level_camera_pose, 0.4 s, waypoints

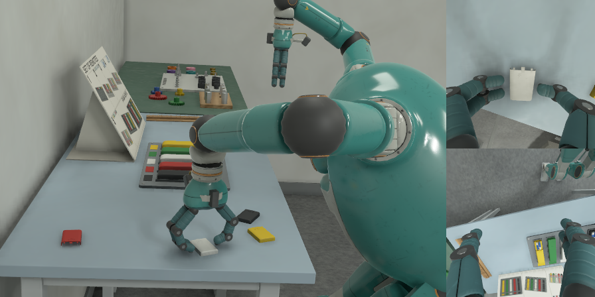R 187 307 1780, 0 100 0, -12 0 -99, 126, tips 0 -75 146, 12 74 147, -12 74 147. L -10 532 1072, 0 100 -1, 89 1 46, 48, tips 0 33 129, 12 -32 131, -12 -32 131. Base. Camera 537, 2 29 96, 100 -6 0
R547577695500600500488500401126t500500500i500500500m500500500 L498633518500600499589501546048t500500500i500500500m500500500 B500500500

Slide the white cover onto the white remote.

L498633518500600499589501546037t500496500i500506500m500505500
